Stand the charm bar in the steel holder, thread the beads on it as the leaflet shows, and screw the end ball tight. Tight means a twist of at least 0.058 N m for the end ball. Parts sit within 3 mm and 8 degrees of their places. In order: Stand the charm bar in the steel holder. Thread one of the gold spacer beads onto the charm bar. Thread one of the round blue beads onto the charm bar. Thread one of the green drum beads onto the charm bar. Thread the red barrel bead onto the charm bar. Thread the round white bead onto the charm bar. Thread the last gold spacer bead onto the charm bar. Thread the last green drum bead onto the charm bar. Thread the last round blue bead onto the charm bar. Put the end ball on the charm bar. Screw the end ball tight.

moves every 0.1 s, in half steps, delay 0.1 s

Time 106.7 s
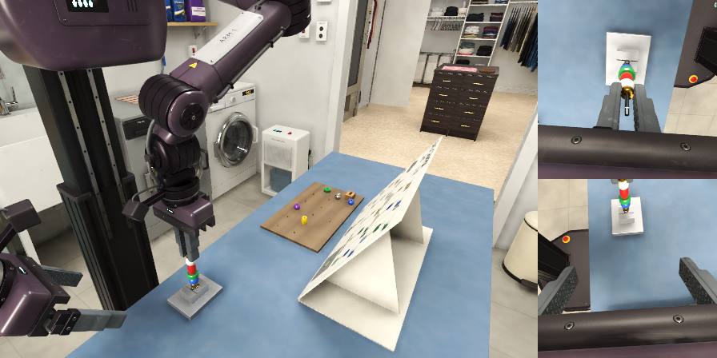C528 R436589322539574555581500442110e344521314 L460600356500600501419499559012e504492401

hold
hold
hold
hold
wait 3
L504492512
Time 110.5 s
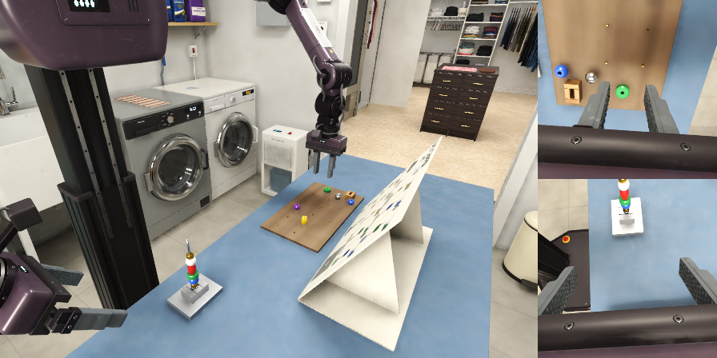C528 R437589323539574555581500442110e344521314 L542607456500600501419499559036e509482493

L518552523
L507542511
L499528502
L498514499
L496504501
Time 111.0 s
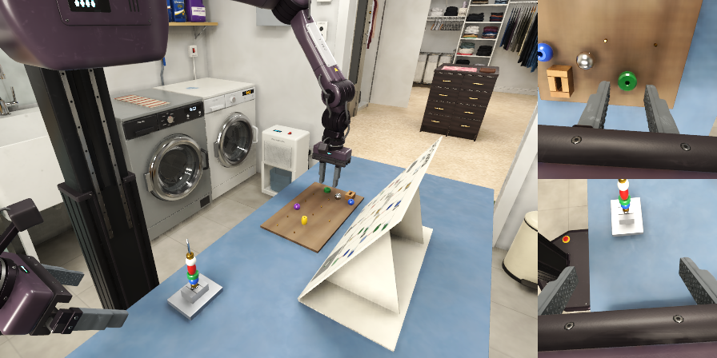C528 R437589322539574555581500442110e344521314 L547619462500600501419499559036e512488487

hold
hold
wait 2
L499498497
hold
hold
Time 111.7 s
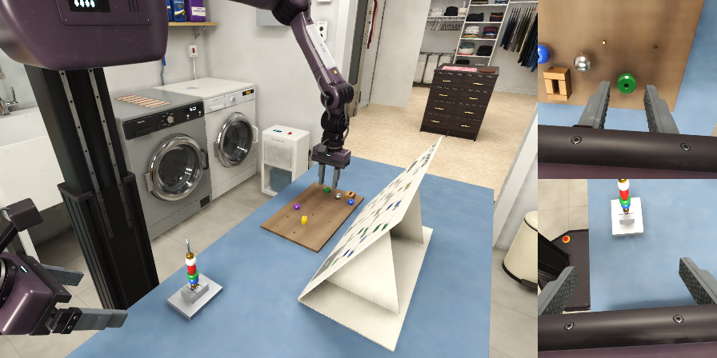C528 R437589322539574555581500442110e344521314 L547620462500600501419499559036e512488487

hold
L498508499
L497518501
L497522501
L498520499
